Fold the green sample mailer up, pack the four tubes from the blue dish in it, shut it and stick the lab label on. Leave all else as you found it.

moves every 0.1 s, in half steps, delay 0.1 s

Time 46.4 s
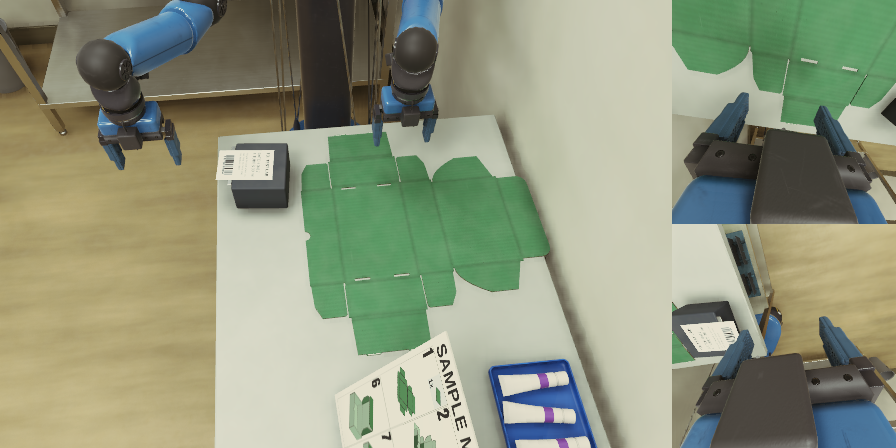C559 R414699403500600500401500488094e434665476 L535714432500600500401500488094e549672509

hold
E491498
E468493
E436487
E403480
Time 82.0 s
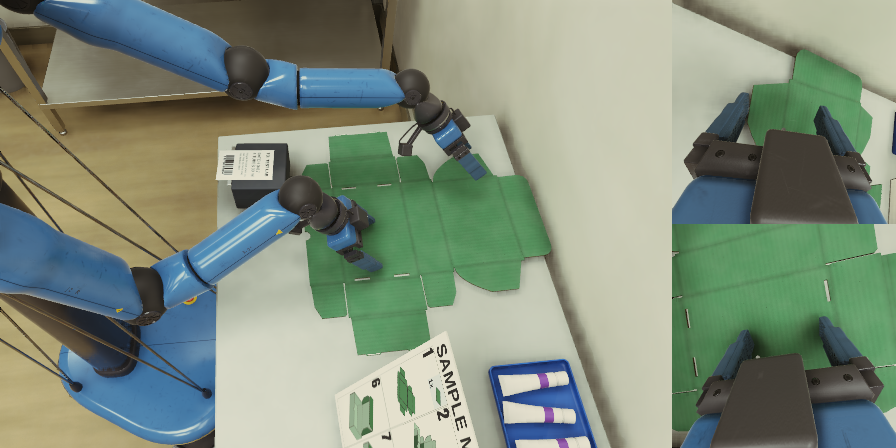C559 R521735379557582506512500401094e420709339 L575727427566572479511464407094e458674436

L502490502480500498500
L502490502480500498500
L500490502478500498500
L502492504478500498500
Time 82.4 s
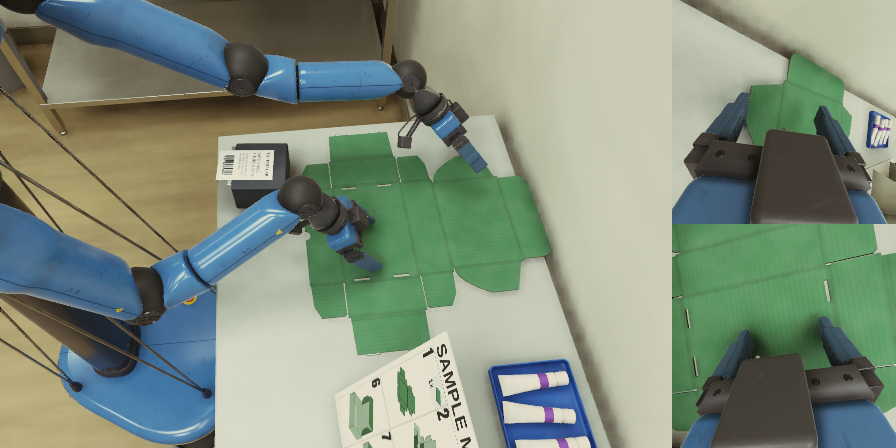C559 R521735379557582506511500401094e420709339 L575725427567567469510450414094e458675439

L501492508478500498500
L501492508478500498500
L501492506478500498500
L503490506478500498500
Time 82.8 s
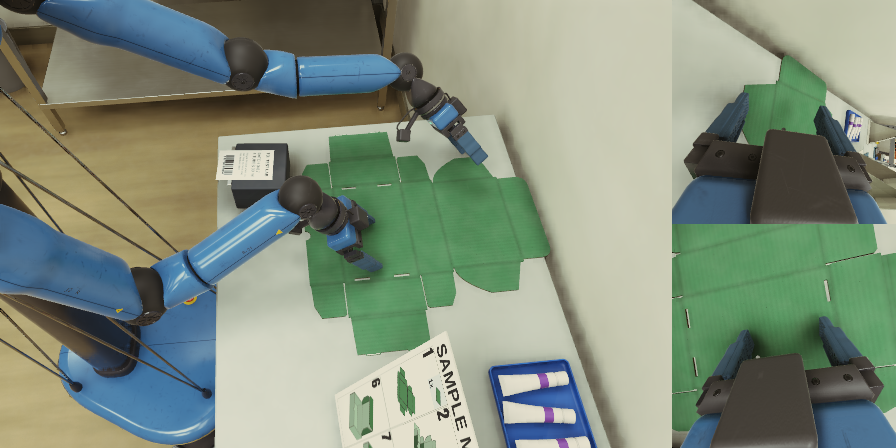C559 R521735379558582506511500401094e420709339 L575722429568559457509435425094e457674443

L501492506478500498500
L501498506486500499500
L502502502
hold
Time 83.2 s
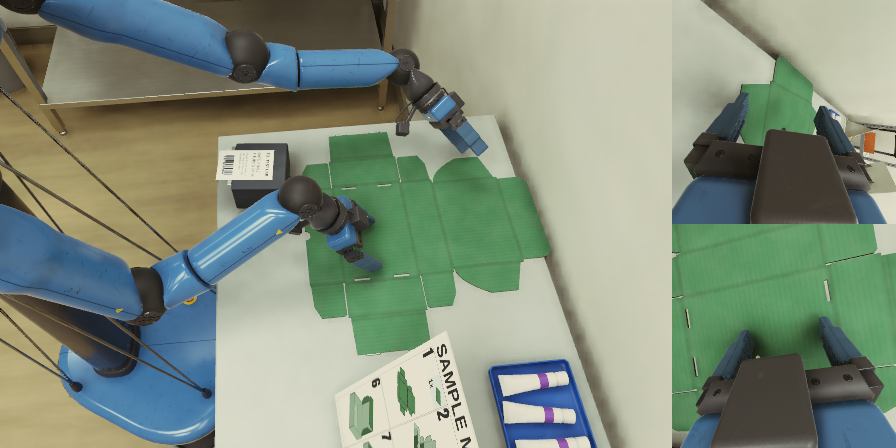C559 R521735379557582506511500401094e420709339 L575721430569552450508426434094e458673446

hold
hold
L502502500
L502506498508500503500
L500516496520502504500
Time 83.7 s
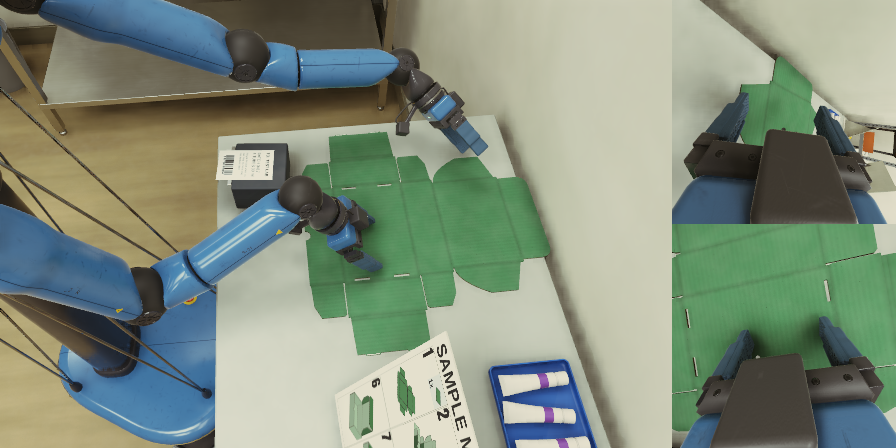C559 R521735379558582506511500401094e420709339 L575721430569553451508427432094e458673445

L501520494530502505500
L502522496531500507500
L504520496531500507500
L504520496531502507500
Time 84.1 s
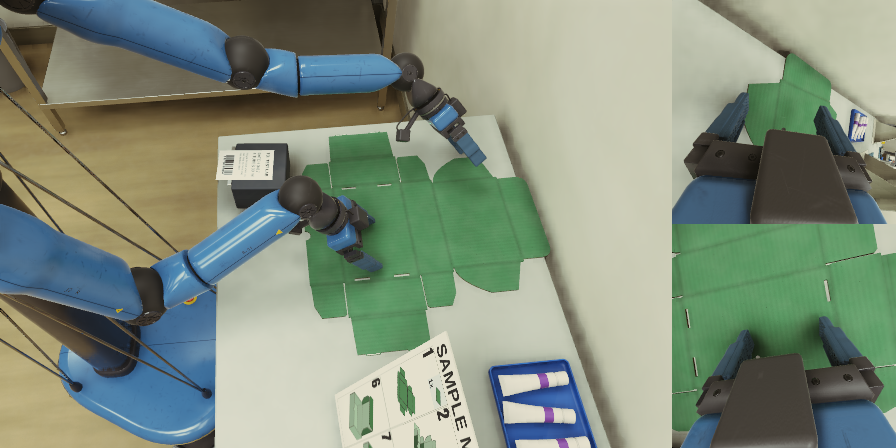C559 R521735379558582506511500401094e420709339 L575725428566566464510445417094e458673441

L502520496531502507500
L502520498531500507500
L502520498532500505500
L502518496532502505500
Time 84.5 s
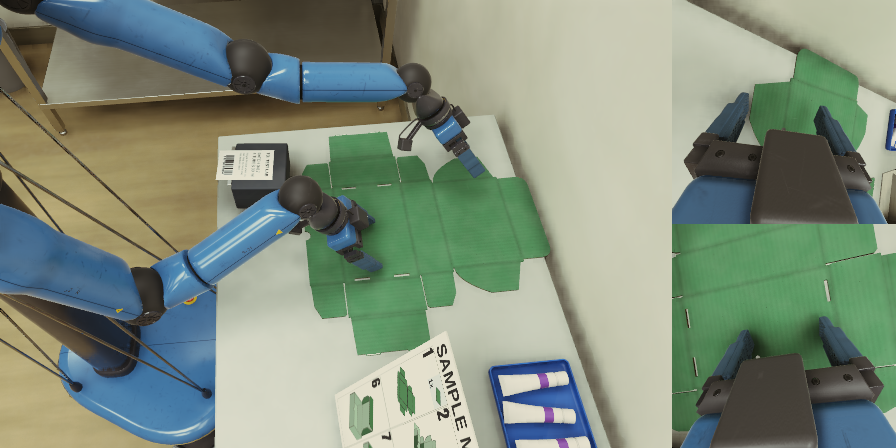C559 R521735379558582506511500401094e420709339 L575728428563575479511464407094e460671437

L502518496533502507500
L502518498533500507500
L502512496524500504500
L502506498510500503500
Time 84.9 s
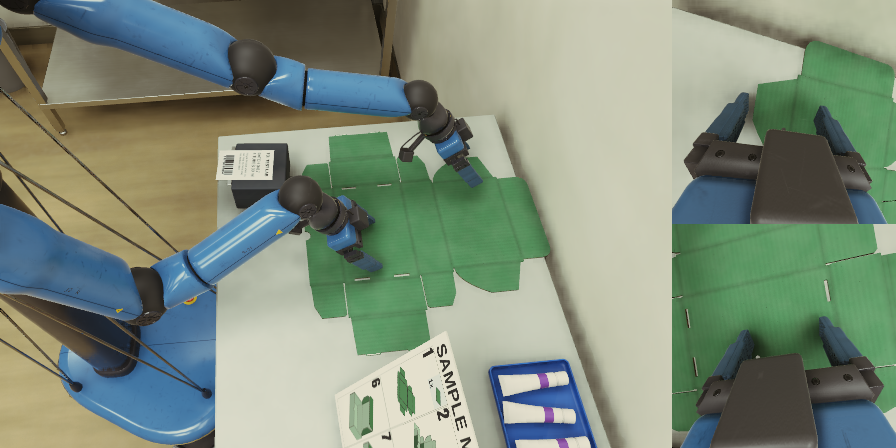C559 R521735379558582506511500401094e420709339 L575732427559581498511489401094e463666430

hold
L502502502500500500500
hold
hold
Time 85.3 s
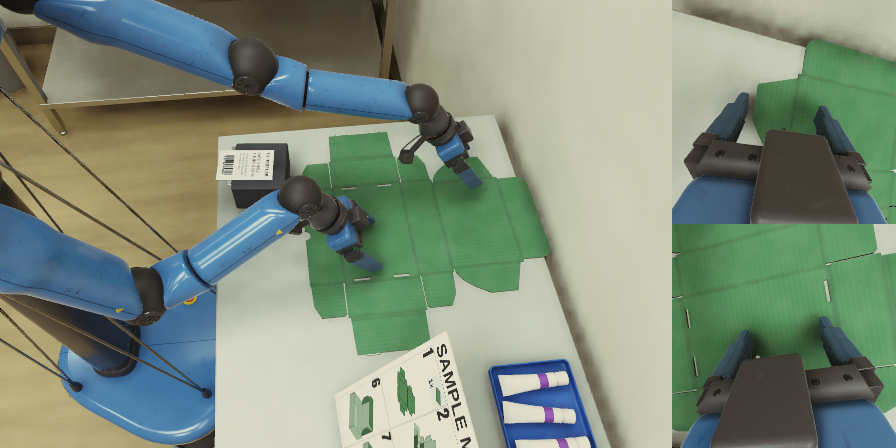C559 R521735379558582506511500401094e420709339 L575732427559581499511490401094e464665430

hold
hold
L504504500
L504506500
L504504500
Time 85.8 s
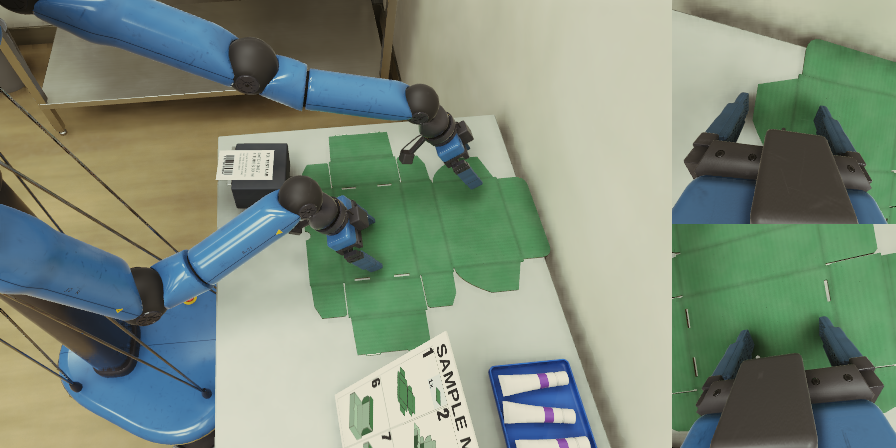C559 R521735379558582506511500401094e420709339 L575732427559581499511490401094e464664430

hold
hold
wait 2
L502506500
hold
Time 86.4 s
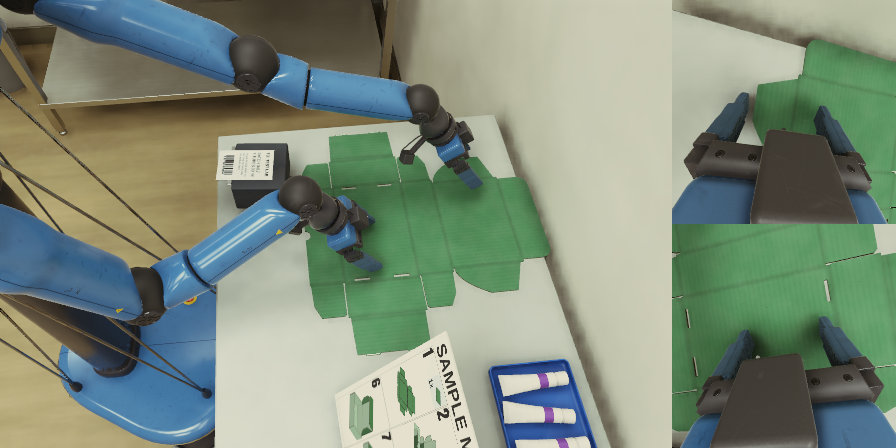C559 R521735379558582506511500401094e420709339 L575733427559581499511490401094e465663430

L500506500
L500506498
hold
L502504498
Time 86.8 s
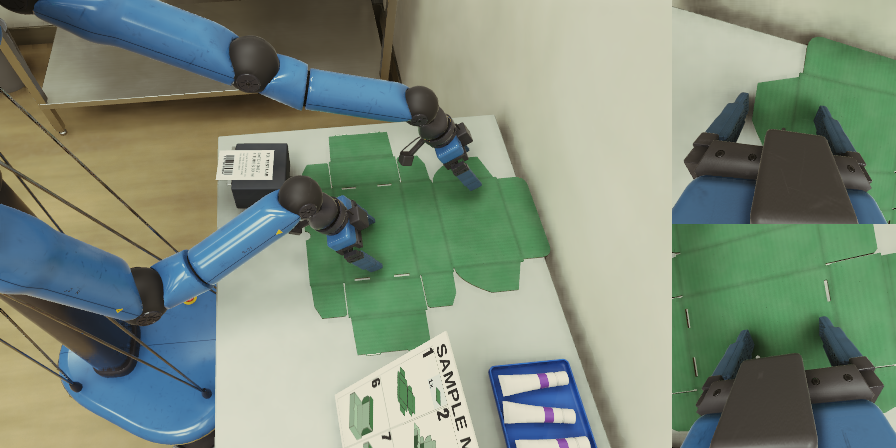C559 R521735379558582506511500401094e420709339 L575733427559581499511490401094e464664430

L502506500
L502508500
hold
L502502500
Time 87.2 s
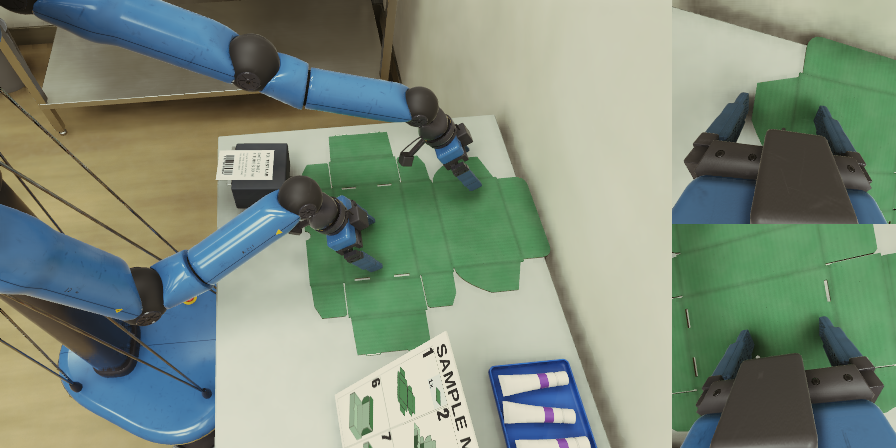C559 R521735379558581506511500401094e420709339 L575734427559581499511491401094e465662430

R498522500
hold
hold
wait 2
L504504500
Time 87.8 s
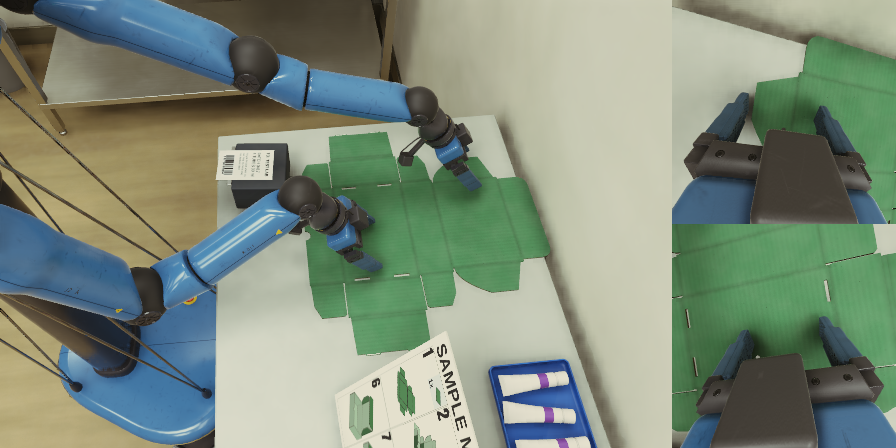C559 R521735379558581506511500401094e420709339 L575734427559581499511490401094e464664430

hold
L502504498
L502504496
hold
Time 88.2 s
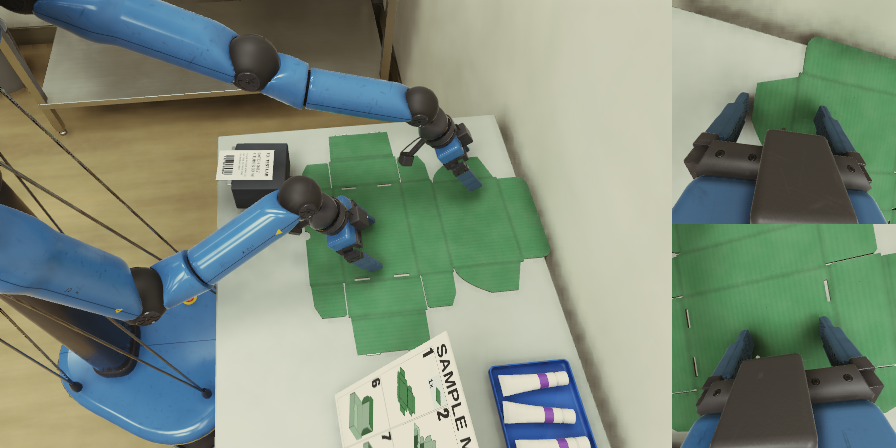C559 R521735379558581506511500401094e420709339 L575734427559581499512490401094e464663430

L502502500
hold
L504504502
hold
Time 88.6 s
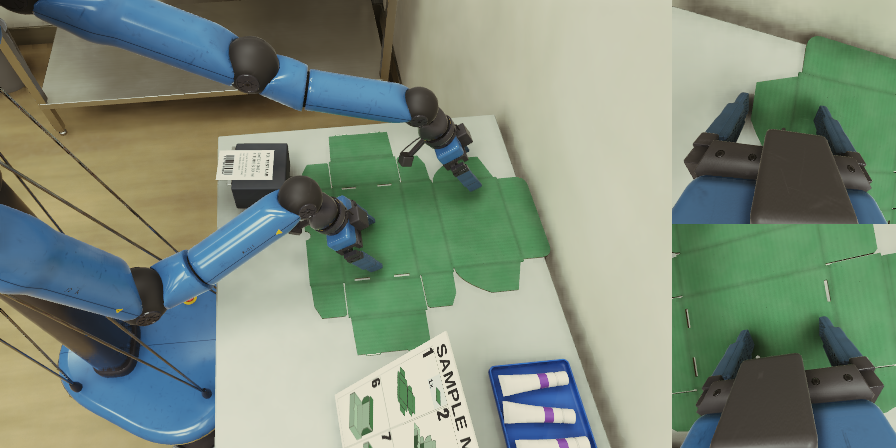C559 R521735379558581506511500401094e420709339 L575734426559581499511490401094e465663430

hold
hold
hold
hold
L502504498500500502500
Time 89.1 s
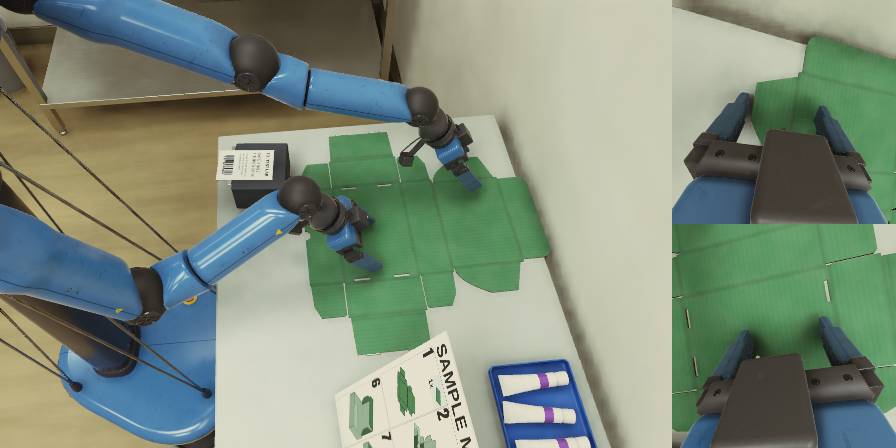C559 R521735379558581506511500401094e420709339 L575734427559581499512490401094e465663430

L502504496
L505504494500500500500
L505500494
L502498496
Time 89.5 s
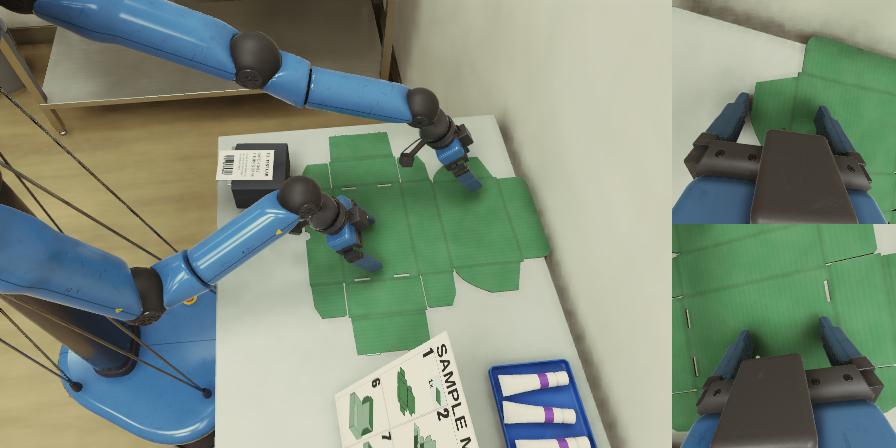C559 R521735379558581506511500401094e420709339 L575733426558581499512491401094e465661429

L502496500
L504492500
L504492498
L502492496
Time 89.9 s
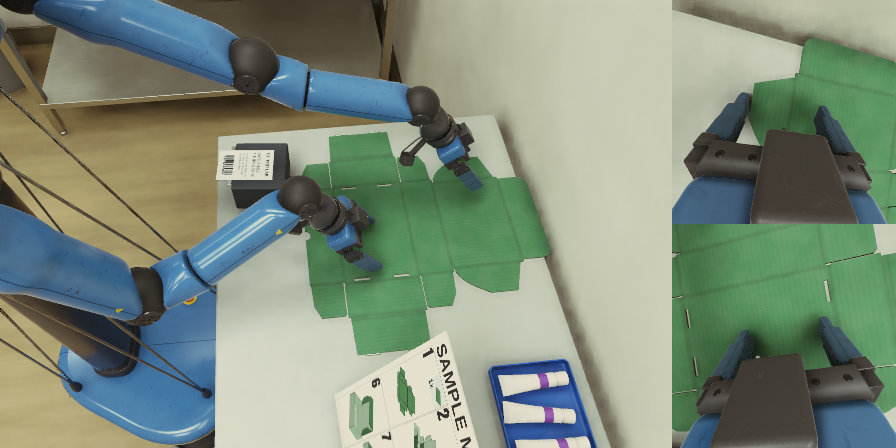C559 R521735379558581506511500401094e420709339 L575731426558581499512490401094e464664429

L502496496
hold
hold
hold
L504506504
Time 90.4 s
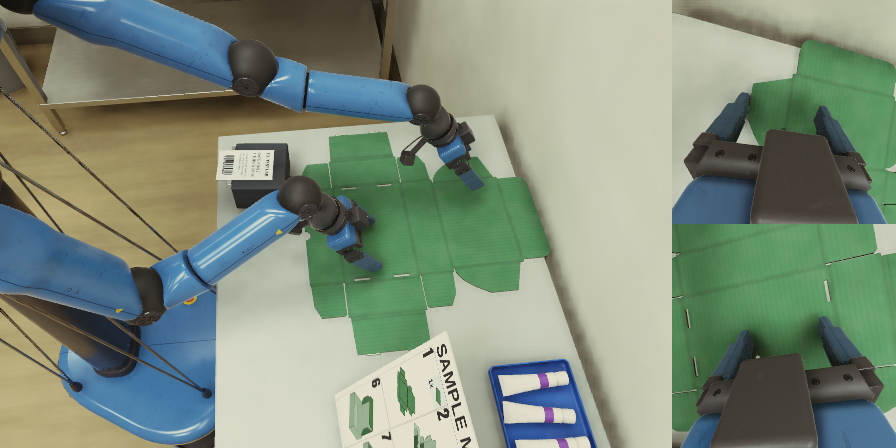C559 R521735379558581506511500401094e420709339 L575731425558581499512490401094e464665429

L503510506
L503510508
L501510508
L502510504
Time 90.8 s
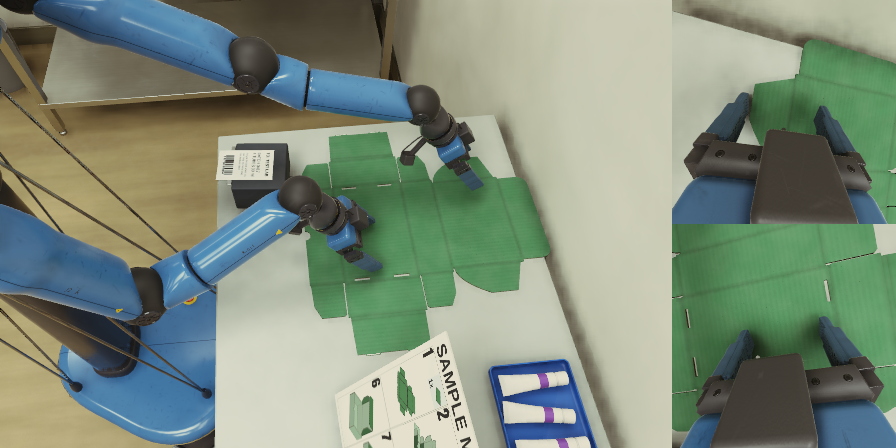C559 R521735379558581506511500401094e420709339 L575732426558581499512490401094e464664430

L502510502
L504508500
L504508500
hold
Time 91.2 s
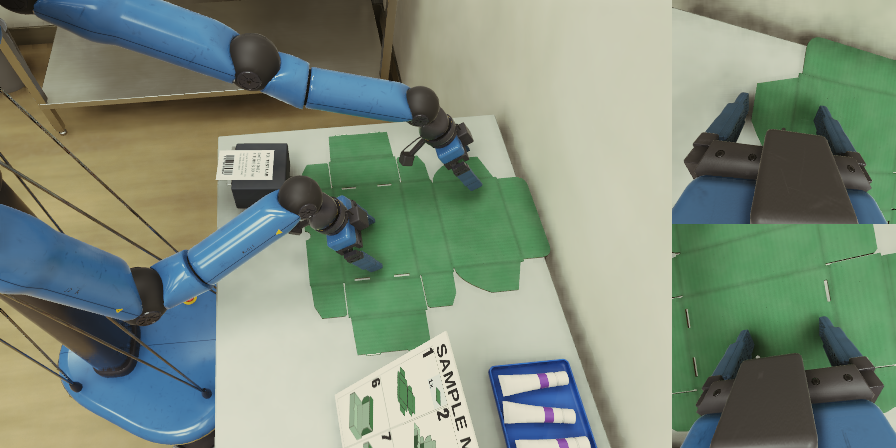C559 R521735379558581506511500401094e420709339 L575733427558581499512490401094e466660430

L502506498
L502506496
L503504494e508478497
L503504492
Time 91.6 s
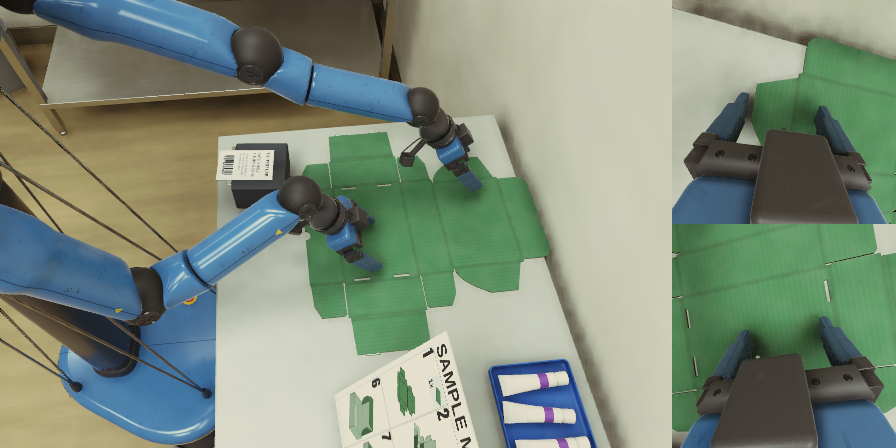C559 R521735379558581506511500401094e420709339 L575734427559581500512491401094e467658430

L503504492
L503504494
L503504494e496512498
hold
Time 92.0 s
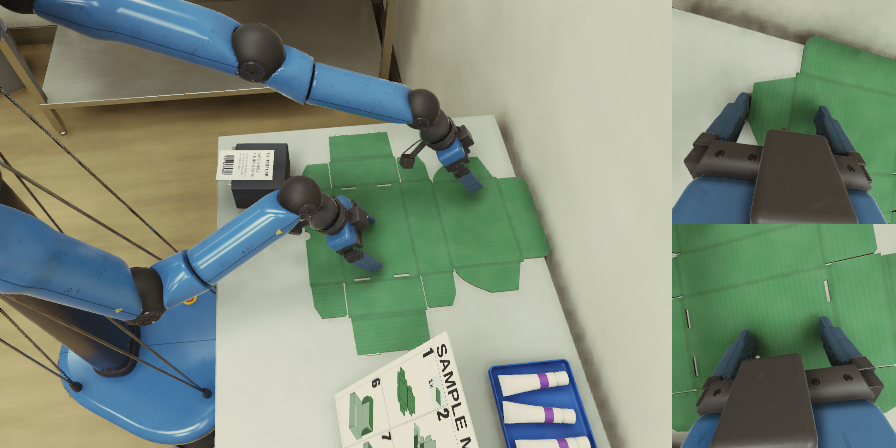C559 R521735379558581506511500401094e420709339 L575734425558581500512491401094e467657429

hold
R498520500 L502504496498500500500
hold
hold
